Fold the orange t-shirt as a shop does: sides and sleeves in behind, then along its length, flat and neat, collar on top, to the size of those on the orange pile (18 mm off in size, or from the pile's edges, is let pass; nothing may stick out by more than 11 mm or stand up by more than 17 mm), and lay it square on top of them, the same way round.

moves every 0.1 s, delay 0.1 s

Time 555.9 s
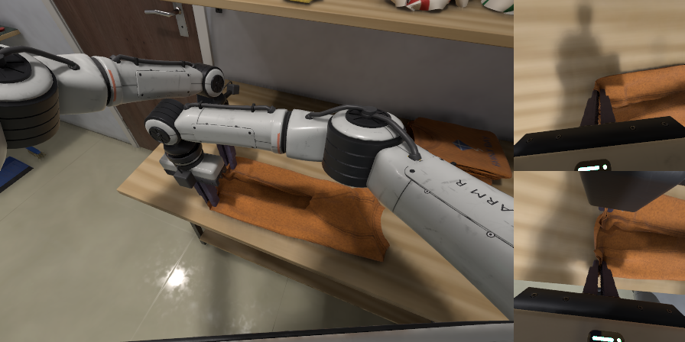C552 R472627319513599500593488466006e534550295 L482627350511599496593488466006e435532295 E497552

hold
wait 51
R500500500 L500500501
R500499500 L500499501
R500498500 L500498500
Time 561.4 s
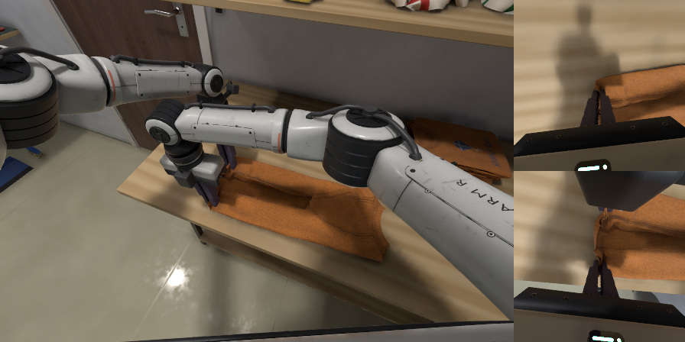C552 R472627319513599500593488466006e534550295 L482626350512599496593488466005e435532295 E497552

R500498500 L500497500
R500498500 L500497500
R500498500 L500498500
R500498500
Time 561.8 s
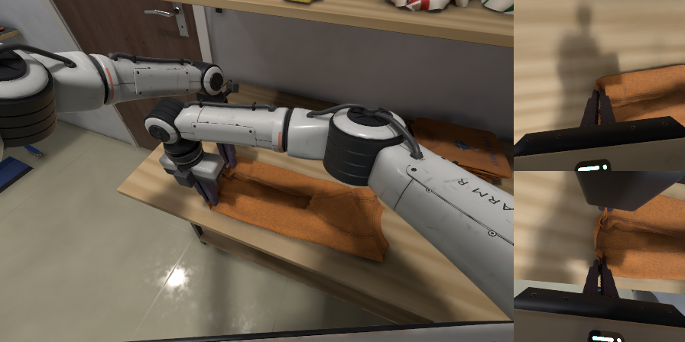C552 R472626319513599500593488466006e535550295 L482625350512599496593488466005e434532295 E497552

hold
hold
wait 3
R502495500500500501500 L502496499501500501500
R504490499501500502500 L504491498502500502500
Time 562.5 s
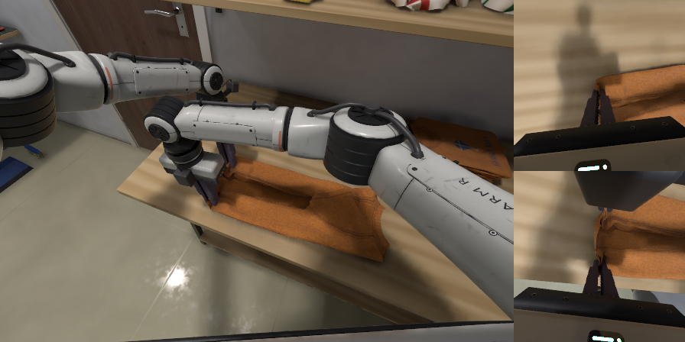C552 R472625319513599500593488466006e535549295 L482625350512599496593488466005e434532295 E497552

R506487498502500502500 L506487498502500503500
R507487498503500502500 L507486498502500503500e500493499
R508486497503499503500 L509485497503500503500e498497500
R510484497503499503500 L510485496503499503500e501491499
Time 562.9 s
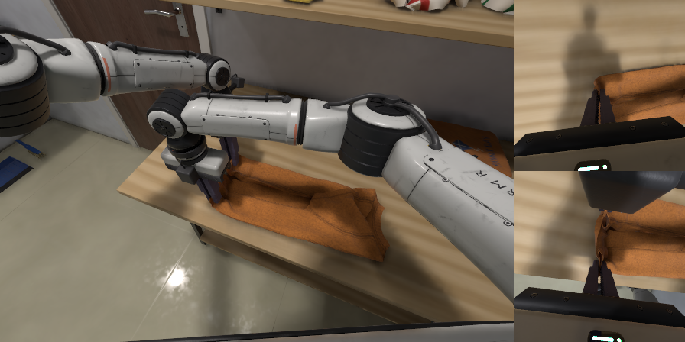C552 R475620318509600503594492466006e541547298 L485620350508600499594492466005e435528295 E497552

R512483496502500502500 L513484496502500502500
R514483495502500501500 L515483495502500502500
R516484494502500501500 L516483494502500502500
R518484494503500501500 L518484494502500502500
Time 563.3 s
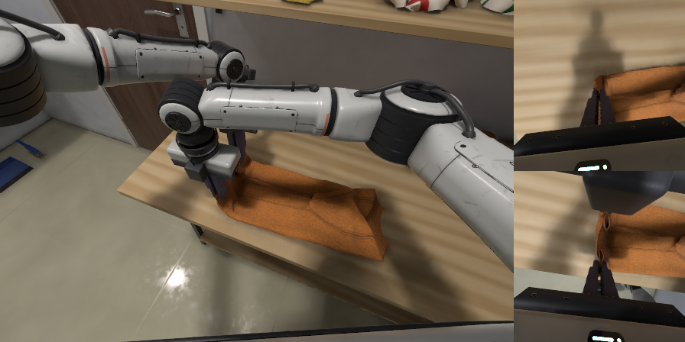C552 R480613316506600507594497466006e550544300 L490614348504600504594497466005e437524295 E497552

R520486493503500501500 L519486494502500501500
R520489493502500501500 L520488493502500501500
R520490493502500500500e521492501 L520489492502500501500
R520491493502500500500 L521490493502500501500e516490497
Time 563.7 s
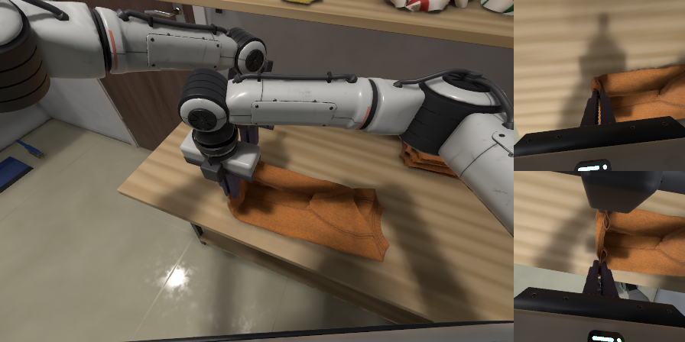C552 R488607314503599512594501466006e561542301 L498607345502600507594500466005e441519294 E497552

R520492493502500500500 L521492493502500501500
R521493493502500500500 L520493493502500501500
R520494493 L519494493
R519495493501500501500 L518495494502500501500
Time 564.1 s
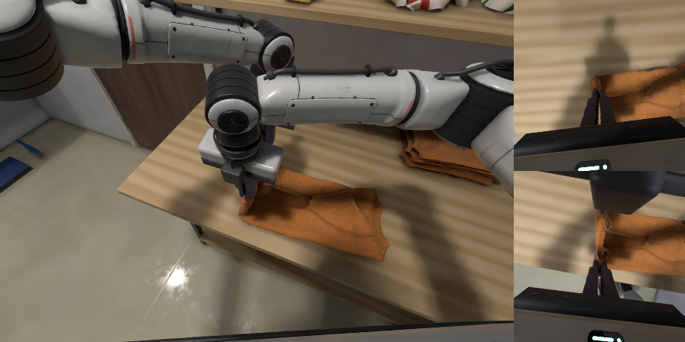C552 R497603310503599516594503466006e571539301 L508603342501599510594503466005e448516293 E497552

R517496494502500501500 L518496494
R516497495 L517497494
R514498495501500500500 L515498495501500500500
R512499496 L512499496
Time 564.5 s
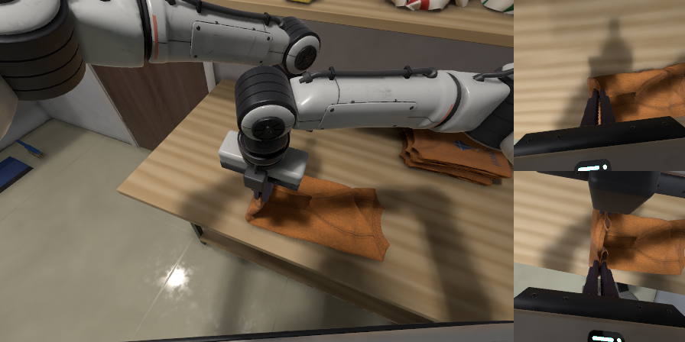C552 R505601308501598518594505467006e579539300 L515601339500599512594504466005e454515292 E497552

R507500497 L507499498501500500500
R502500499500501499500
hold
hold
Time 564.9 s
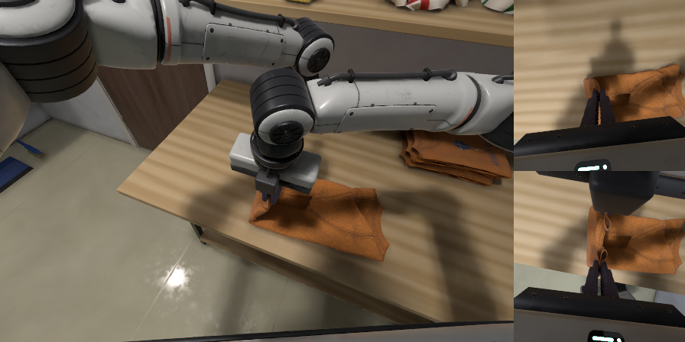C552 R508601307502598519594505466006e582539299 L519601338499599513594505466005e457515292 E497552

hold
R505499498501499501500 L505499498e506496498
R510499497 L510499497
R514499496501500501500 L513498496501500500500
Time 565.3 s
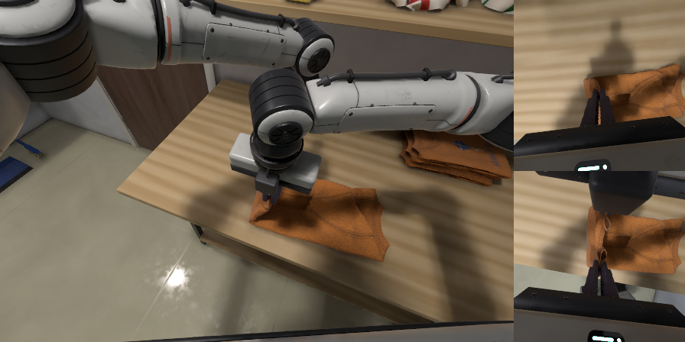C552 R509601306502598520594505466006e583538298 L519601337500599513594505466005e458515291 E497552

R514498495501500502500 L514499495
R513498495502500502500 L513498496501501500500
R512499496 L511498496
R507499498 L506499497501500500500
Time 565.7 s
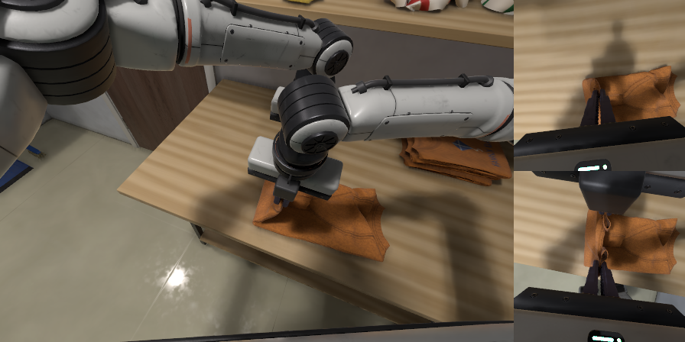C552 R515600304499598522594509467006e591539296 L525600336500599514594505466005e462515290 E497552

L502500499
hold
hold
hold
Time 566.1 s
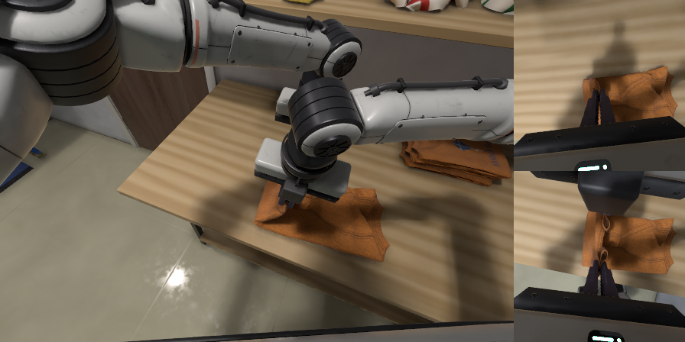C552 R517600304499597522594509467006e592539295 L527600335500599515594506466005e463515290 E497552

R499500500 L499500500 B500500499
B500500498
L499500501 B500500497
R499500501 L498500501500499500500 B500500496
R498500501500499500500 L497500501 B500500495
R497500500 L496500501 B500500494
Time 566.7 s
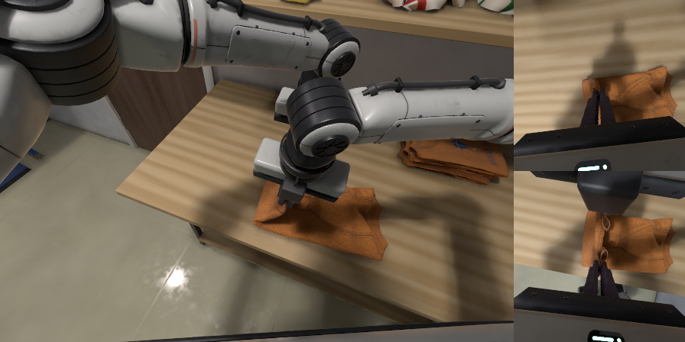C552 R516600304499597522594509467006e592539295 L526600335500599515594506466005e463515290 E497552

R497500500500499500500 L495500501500499500500 B500500493
R496500501500498500500 L495500501 B500500491
R495500501 L494500501500498500500 B500500490
R494500500500499500500 L493500501 B500500489
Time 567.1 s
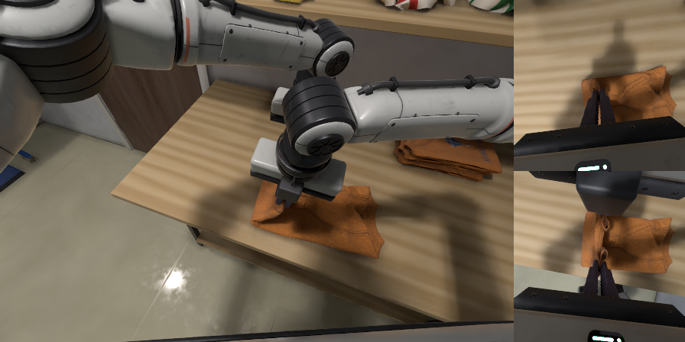C552 R515600304499598522595508469006e591539296 L524600336499599515594505468005e461515290 E497552

R494500500500498500500e496497502 L491500501500498500500 B500500488
R493500501e497497502 L490500502500498500500 B500500487
R492500501500498501500e493497502 L490500502500498500500 B500500486
R491501501500497500500e492499503 L489500501500497500500 B500500485
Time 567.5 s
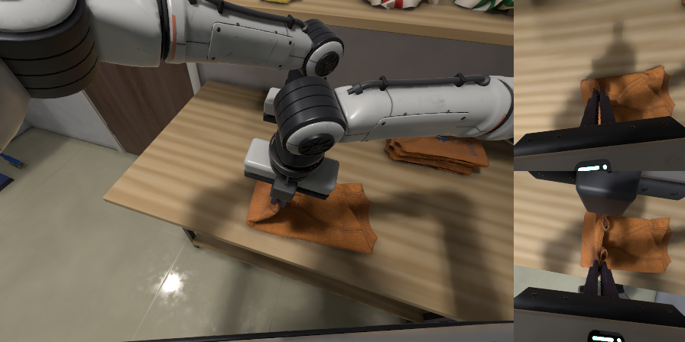C552 R512601304498598522595508471006e588539297 L521601336499599515595505470005e458514291 E497552

R491500501500497500500 L487500501500497500500e492495500 B500500484
R490499501501497500500 L487499502500497500500 B500500483
R489500500501497500500 L486500501500497500500 B500500482
R489500500500496500500 L485500501500497500500 B500500481
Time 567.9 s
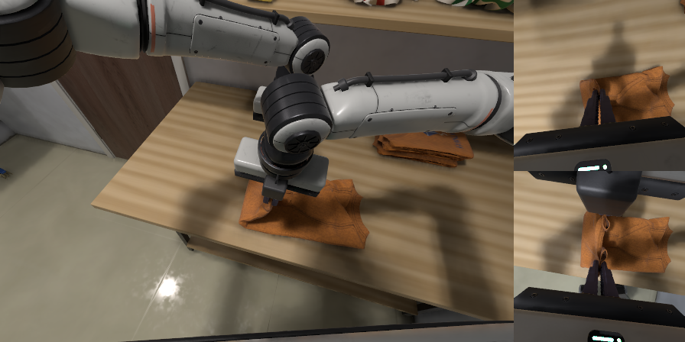C552 R508600305497597523596509475006e585537298 L515600337499599515597505475005e454511291 E497552

R488500500500496501500 L484500502500496501500 B500500481
R488500501500496501500 L484500501500496501500 B500500480
R487500500500496500500 L483500500500496500500 B500500479
R486500500500496500500 L482500501500496500500 B500500478
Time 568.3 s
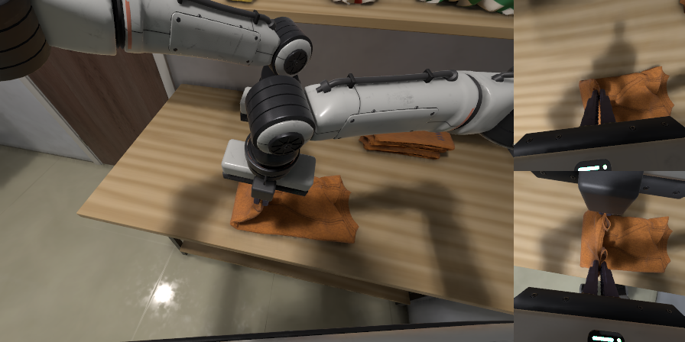C552 R503600305495597522598509481006e581538299 L508600337497599515598506480005e448510291 E497552

R486500500500496500500 L481500500499496500500e487494499 B500500478
R486500499500496500500 L481500500499496500500 B500500478
R485500499500496500500 L481500500500496500500 B500500477
R485500499500496501500 L480500499500496500500 B500500476
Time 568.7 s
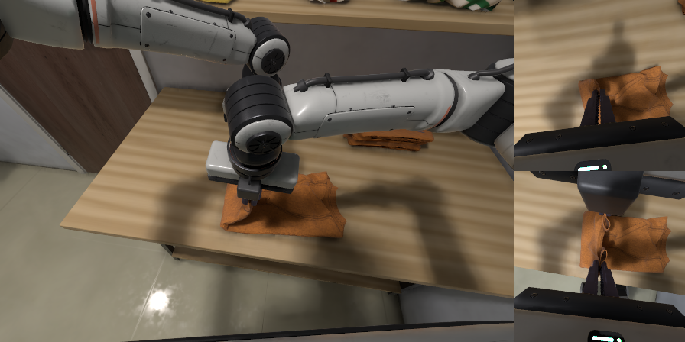C552 R497600305494597522599509487006e575538300 L500600337497599514599505486005e442508291 E497552

R485500499500495501500 L480499499500495500500 B500500476
R485500498500495500500 L479500499500495500500 B500500476
R484500498500495500500 L478500498500496501500e486494496 B500500476
R484500498500495500500 L478500497500495501500e487493495 B500500476
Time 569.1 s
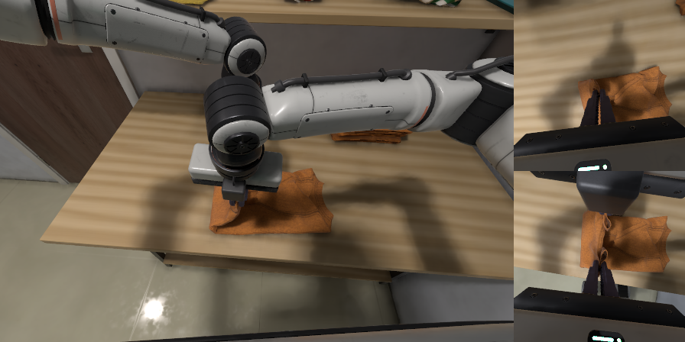C552 R490600304492597521599509494006e569538301 L491600337496599514600505493005e434507290 E497552

R485499497500496500500 L479500497500495500500e485495496 B500500476
R484499496500495500500 L479500497499495500500e484496496 B500500475
R484500497501495500500 L478500497500495500500e486496496 B500500475
R484500497500495501500 L479500496500495500500 B500500475
